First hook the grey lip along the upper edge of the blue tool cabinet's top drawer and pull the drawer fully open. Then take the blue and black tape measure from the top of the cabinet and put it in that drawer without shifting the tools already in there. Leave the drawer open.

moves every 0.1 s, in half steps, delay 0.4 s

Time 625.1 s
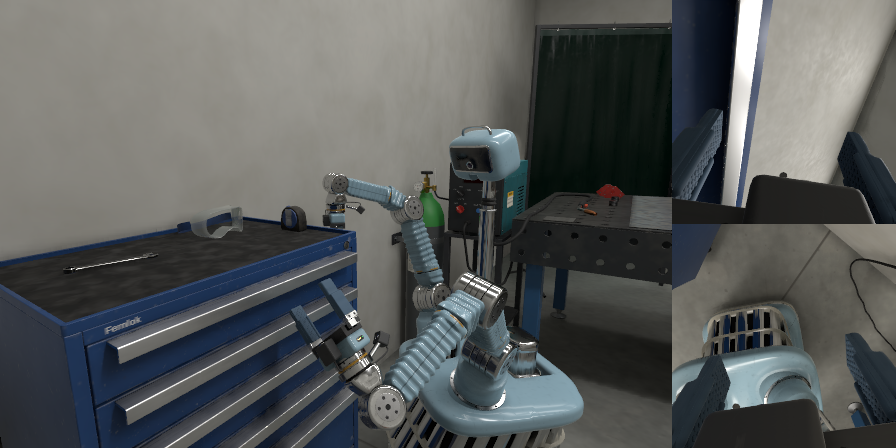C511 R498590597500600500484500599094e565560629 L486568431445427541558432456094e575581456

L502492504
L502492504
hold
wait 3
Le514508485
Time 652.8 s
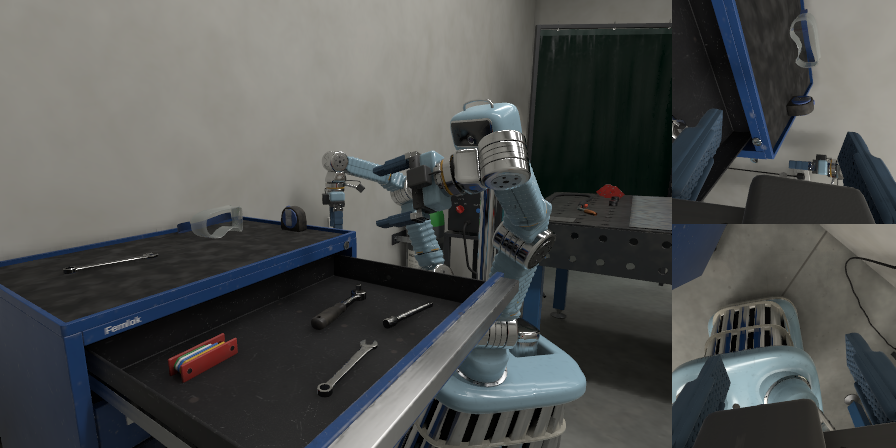C511 R498571597500600500484500599094e565542629 L518524444425533557499412548094e600550465

L489514599446536512500
L498512588448534513500
L504508578452532513500
L509504569457530513500
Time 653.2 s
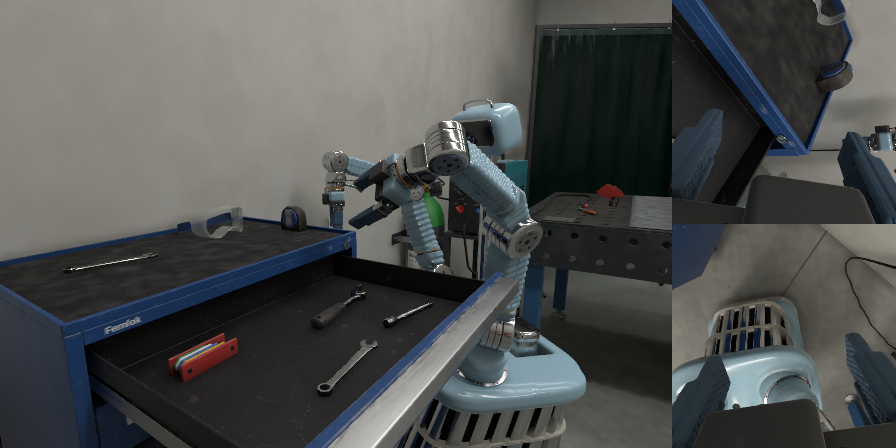C511 R498571597500600500484500599094e565542629 L510529462435549558512431571094e597546473

L511502558461528514500
L512500549464526513500
L513500541470522510500e511498509
L512498533476518509500
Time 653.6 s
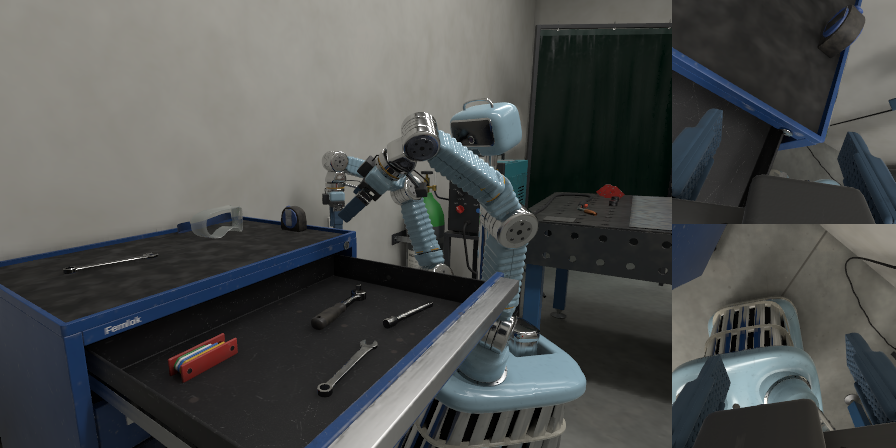C511 R498571597500600500484500599094e565541629 L508533482444565551538465586094e598542479

L510498525481514507500
L507498516487510506500
L505498508
L502496504497502501500
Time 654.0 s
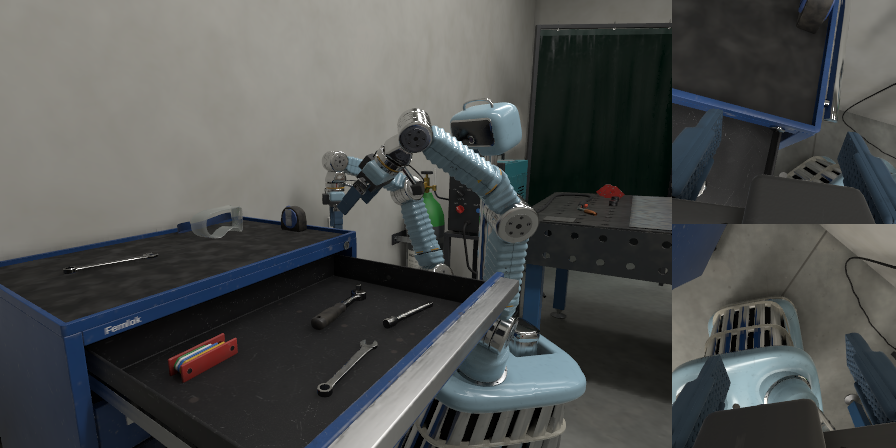C511 R498571597500600500484500599094e565541629 L509534492447572544554490583094e601541484

hold
hold
hold
L493498507
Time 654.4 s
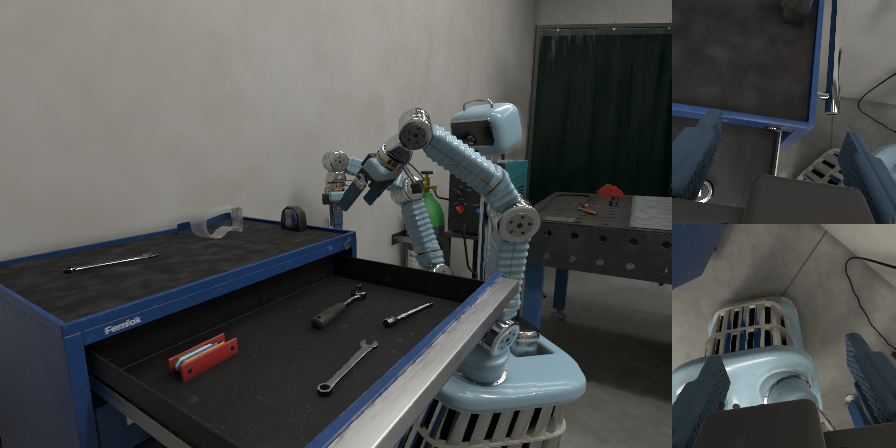C511 R498571597500600500484500599094e565541629 L511534496447574541561499579094e603541484

L484496514500500500496
L472496523
L463496529500500500495
L455500536
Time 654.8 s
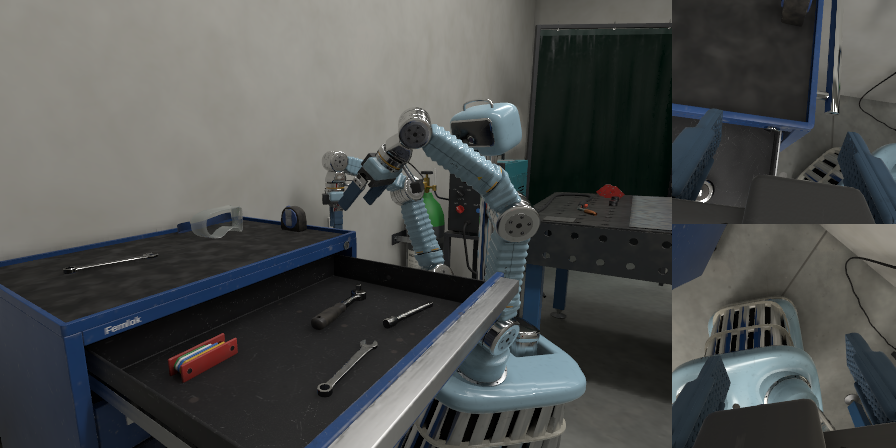C511 R498571597500600500484500599094e565541629 L511534496447574541561500579094e603541484

L448500539502500501496
L447502540e444508499
L447502540502500501497
L450502540
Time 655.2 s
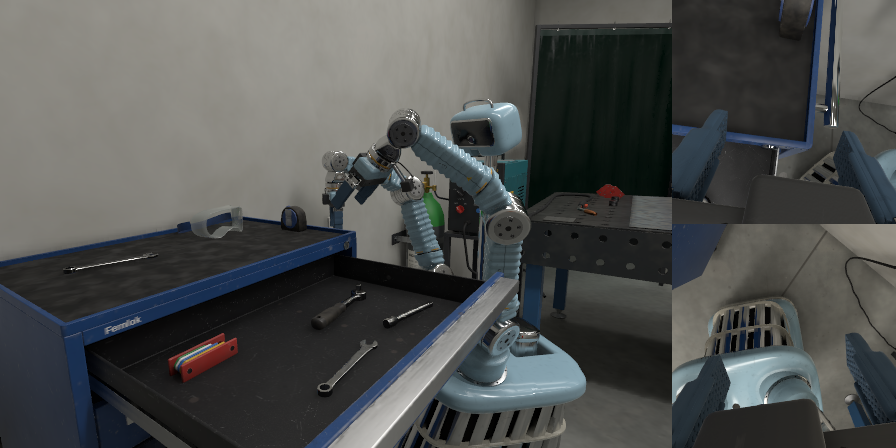C511 R498571597500600500484500599094e565541629 L505534500447575541561500579087e597542482

L450504535500500500496
L454506533
L455508531499500502496
L458508531
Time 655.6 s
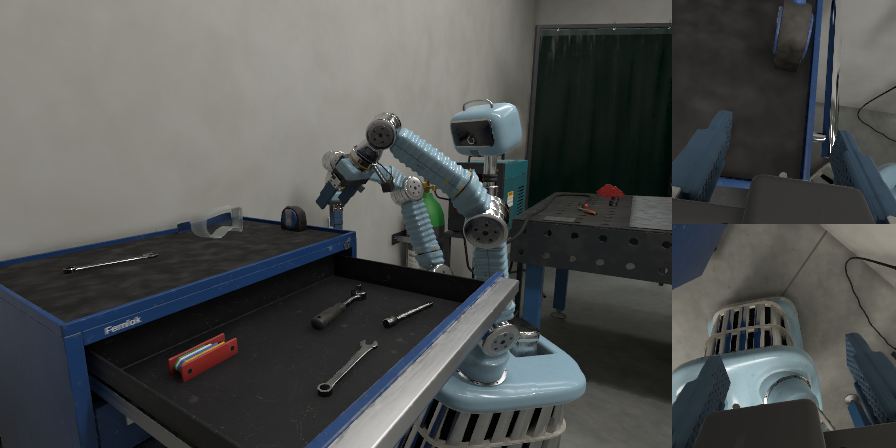C511 R498571597500600500484500599094e565542629 L496534507447574541561499579080e587543482

L460510532500500500497
L462512528
L463516526
L465516526
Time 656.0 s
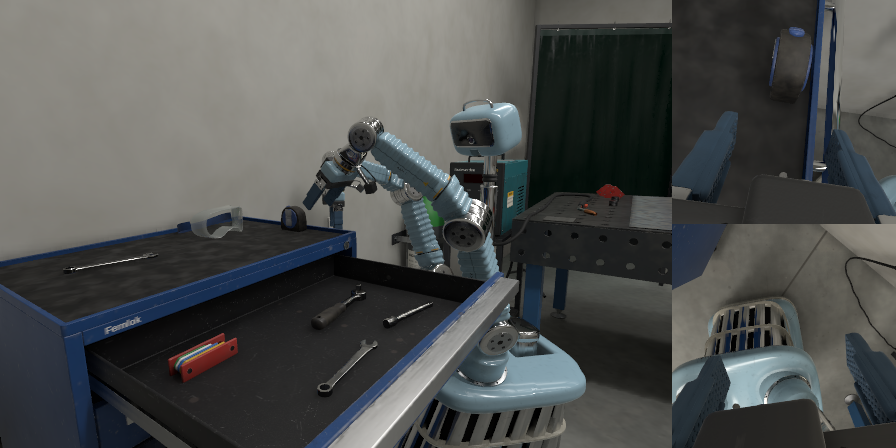C511 R498571597500600500484500599094e565542629 L485536514447575541561499579072e577545484

L468518525
L471518524
L472520523
L471522520
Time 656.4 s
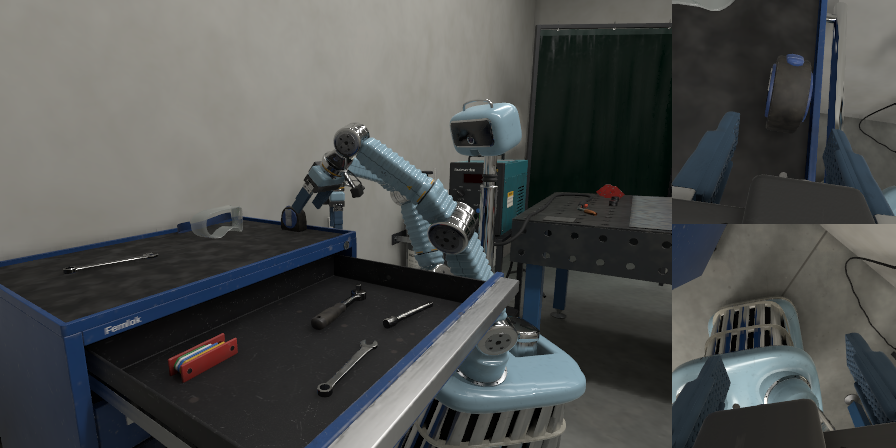C511 R498571597500600500484500599094e565542629 L477540520448575541561499579069e569548487

L474526519
L478522517
L484520514
L489514510502500501500
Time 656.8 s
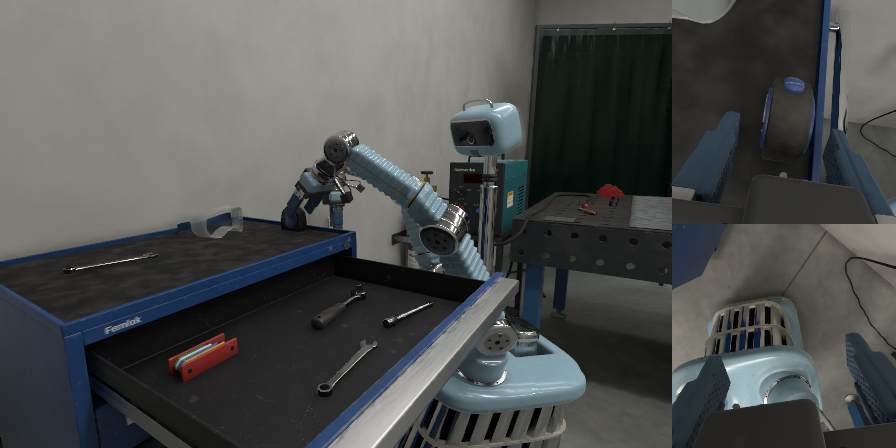C511 R498571597500600500484500599094e565542629 L471544524448575541561499579069e565549489

L494510506
L496502502
hold
hold
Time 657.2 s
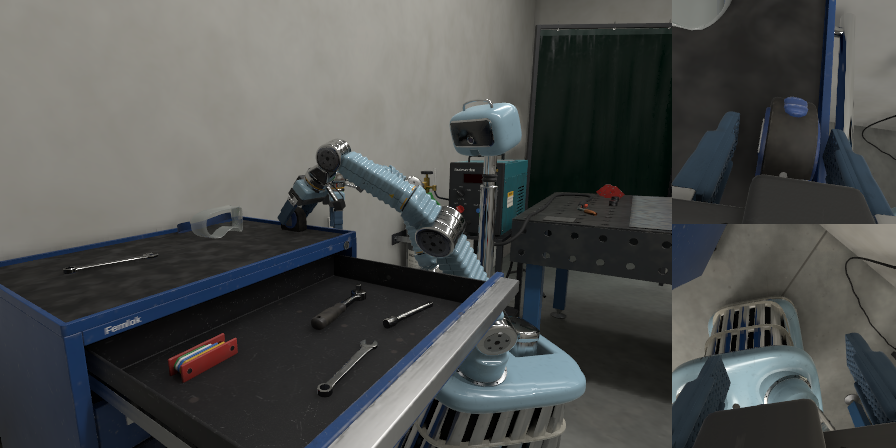C511 R498571597500600500484500599094e565542629 L467549527448575541561499579069e562550489

hold
hold
hold
L503498499
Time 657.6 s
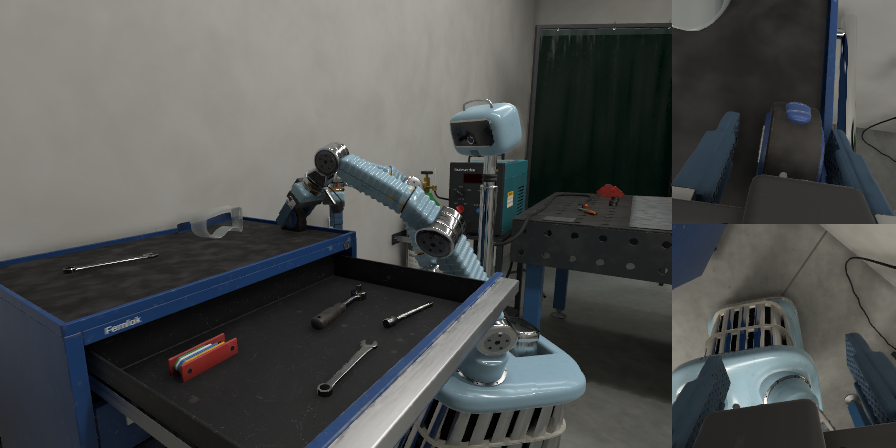C511 R498571597500600500484500599094e565542629 L466550528448574542561499579069e562550489

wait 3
L503498499500500500460
L503498499500500500460
L503496499500500500460
L502496501500500500460
L502498501500500500461
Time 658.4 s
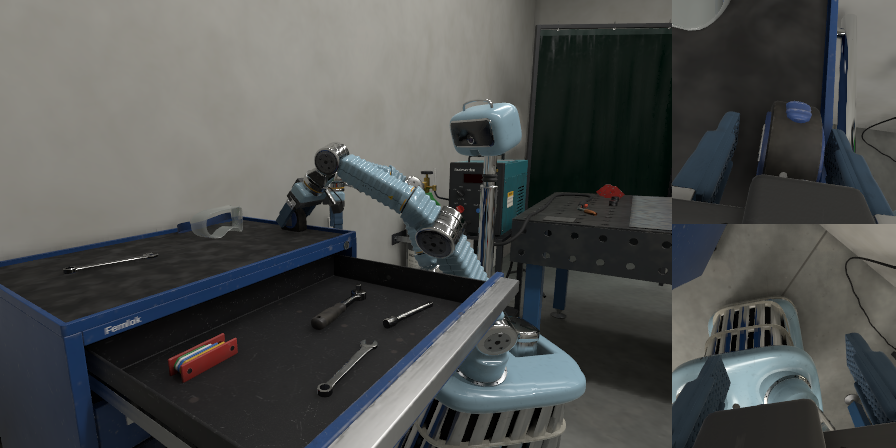C511 R498571597500600500484500599094e565542629 L466550528448574542561499579069e562550489

L502498501
hold
hold
L503494499
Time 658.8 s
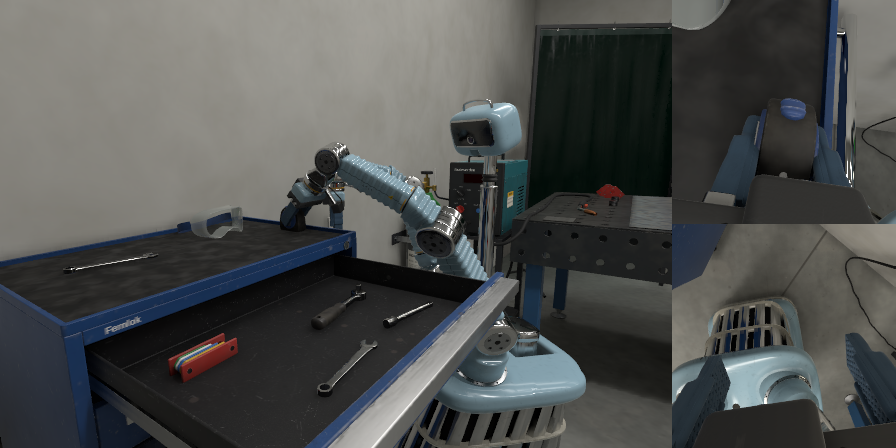C511 R498571597500600500484500599094e565542629 L466550528448574542561499579036e562550489

L503488499
L504480498
L507474497499498502500
L510468492499492502500
L513464487500484500500
L517464480502480501500
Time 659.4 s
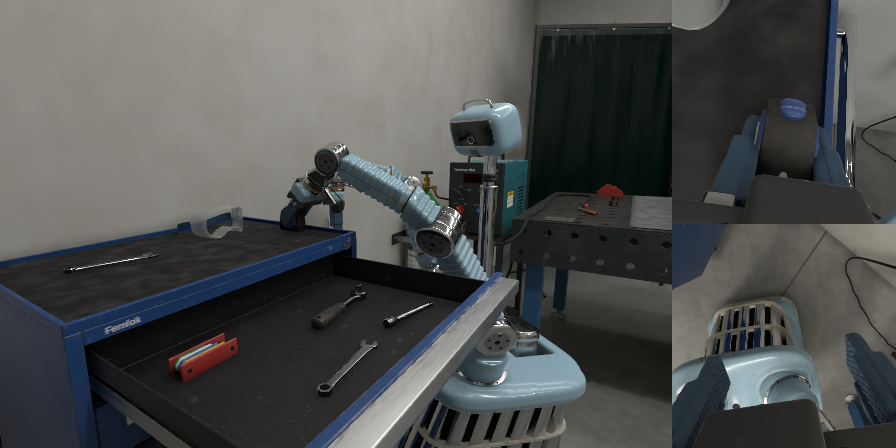C511 R498571597500600500484500599094e565542629 L466549528448574542561499579036e562551489

L519470476502476501500
L522472469499476502500
L525474466500476500500
L528478461500474500500
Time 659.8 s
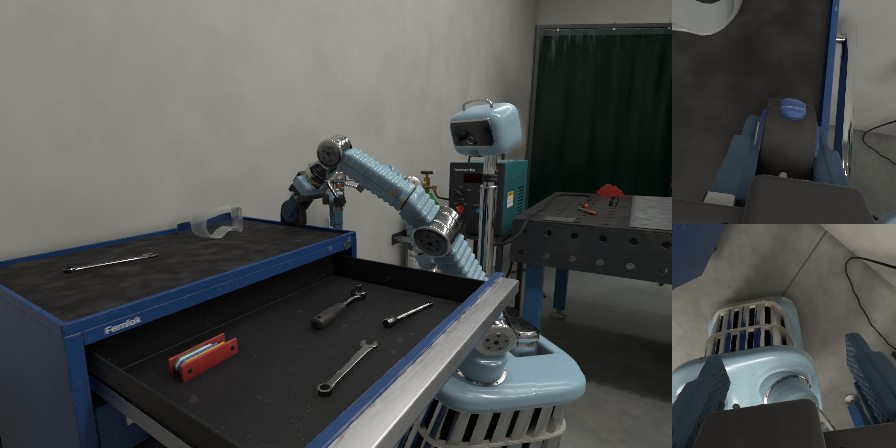C511 R498571597500600500484500599094e565542629 L467545526446575539557499582036e561550491

L529480459500474500500
L533482454500474500500
L534486448500476500500
L535488442500476500500
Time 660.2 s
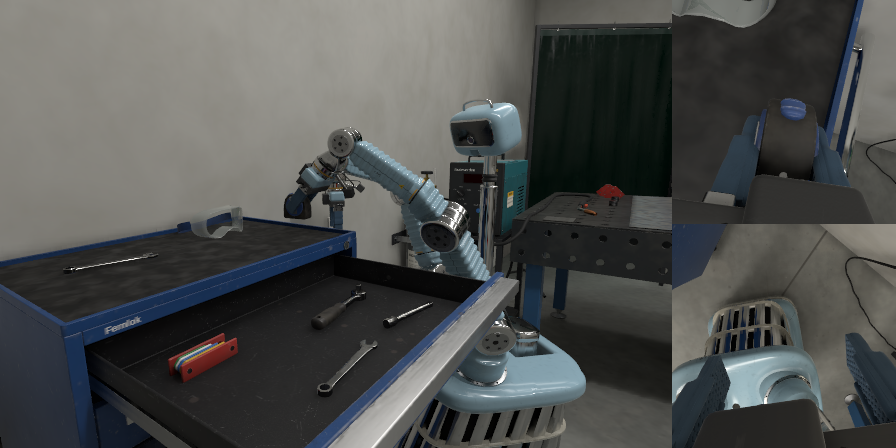C511 R498571597500600500484500599094e565542629 L471540521440574530544499590036e566548491

L535488439500476500500
L536488438500474500500
L537492436500474500500
L537494431498474499500
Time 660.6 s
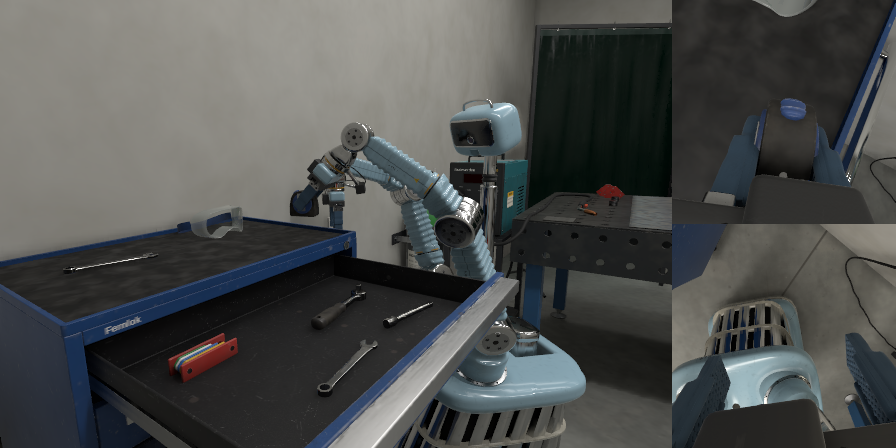C511 R498571597500600500484500599094e565542629 L476537512436574520528499596036e575545489

L535498428498476499500
L533500424500476500500
L531502423500476500500
L532506421500474500500
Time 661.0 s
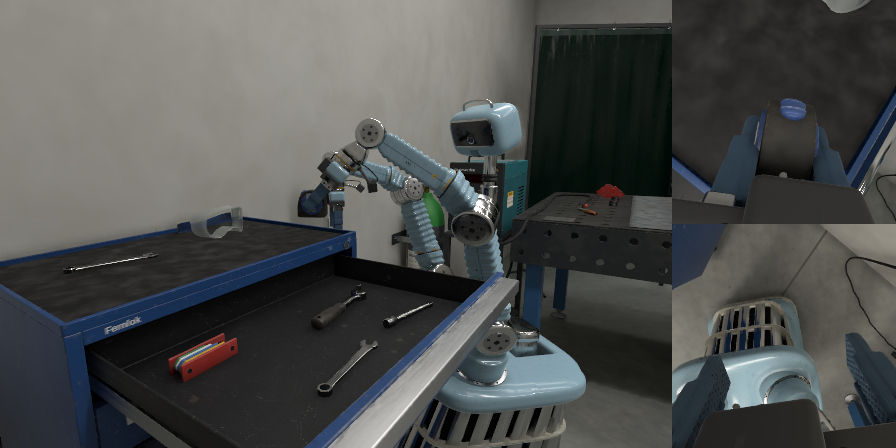C511 R498571597500600500484500599094e565542629 L482536500433574509511499599036e583543486

L532508421500474500500
L533510419500474500500
L531510418500474500500
L526512420498476499500
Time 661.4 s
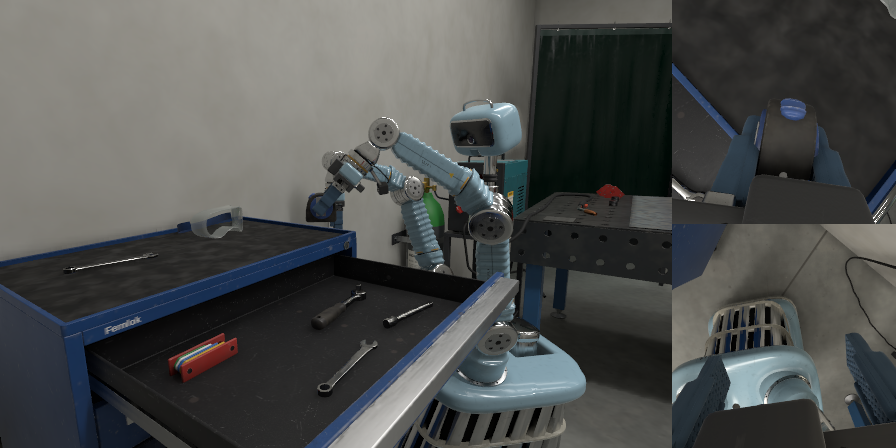C511 R498571597500600500484500599094e565542629 L488537485433574498495499600036e591542484

L521514419498474499500
L517516419499474502500
L516516416499474502500
L514518420500476500500
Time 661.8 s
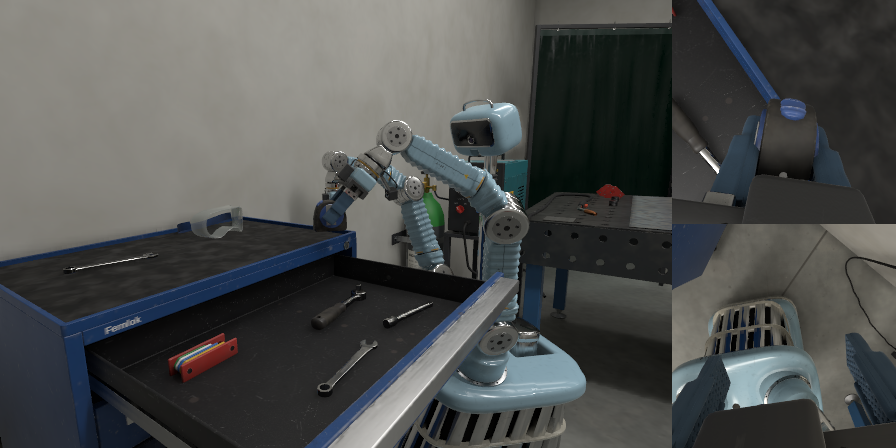C511 R498571597500600500484500599094e565542629 L494539470434574487479498598036e598541483

L511520420500476500500
L508522423500474500500
L506520424500474500500
L504520425500474500500
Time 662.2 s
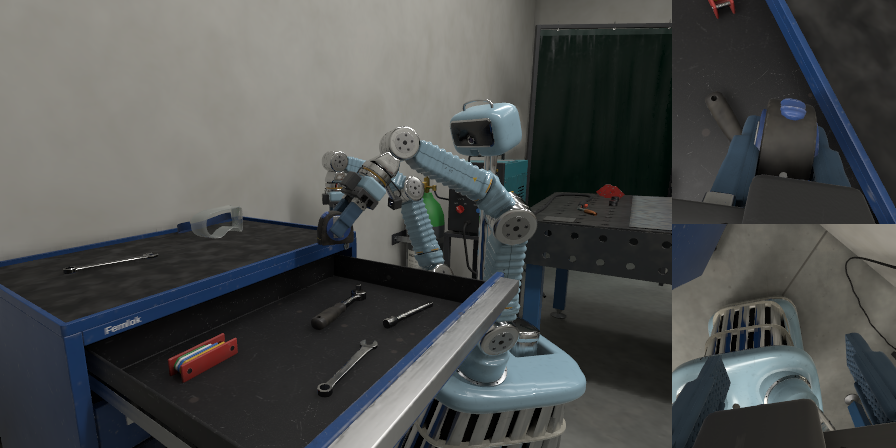C511 R498571597500600500484500599094e565542629 L497543454438574475462499593036e600542482

L502522424497476501500
L499524429497476501500
L497524432499474502500
L493526439500474500500
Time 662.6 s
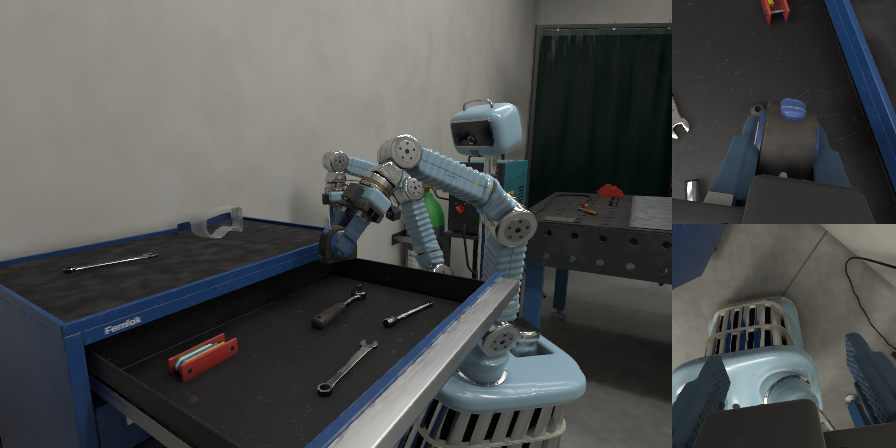C511 R498571597500600500484500599094e565542629 L498547441442575467449499586036e598542481

L491528443500476500500
L487528445500482500500
L485528448499490502500
L482528454
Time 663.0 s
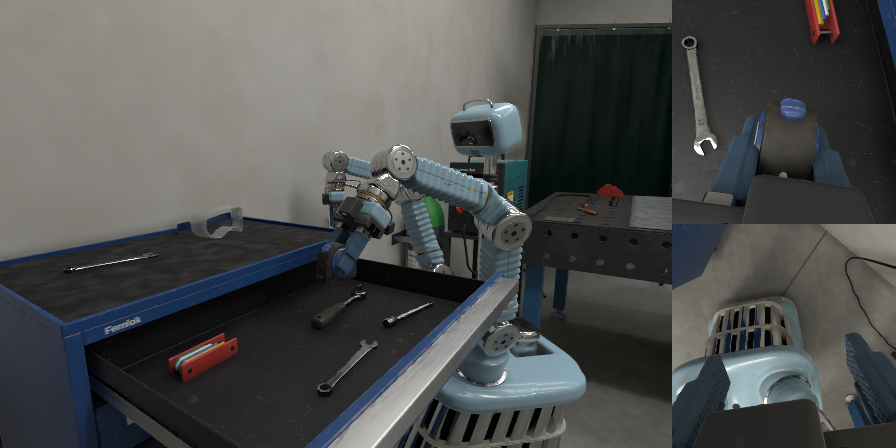C511 R498571597500600500484500599094e565542629 L497553424449574457434499575036e594544478

L483528459
L482524463
L483522466
L483518473
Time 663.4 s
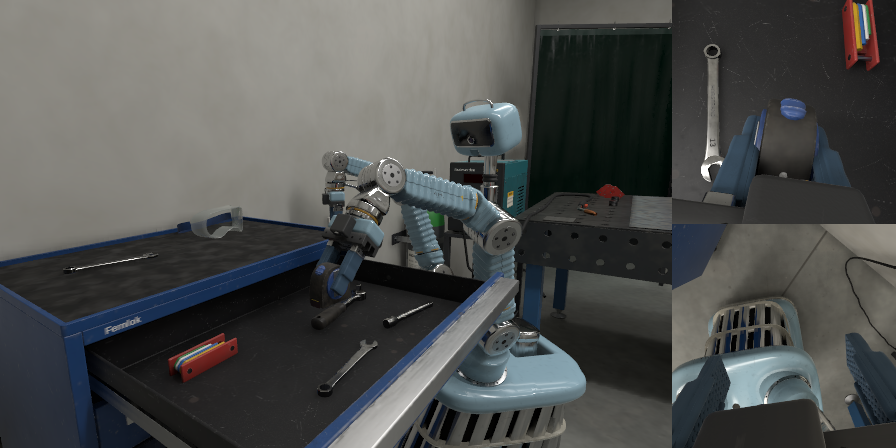C511 R498571597500600500484500599094e565542629 L494559413455575451425499567036e587546475

L486518477
L489516484
L490512489
L493506496
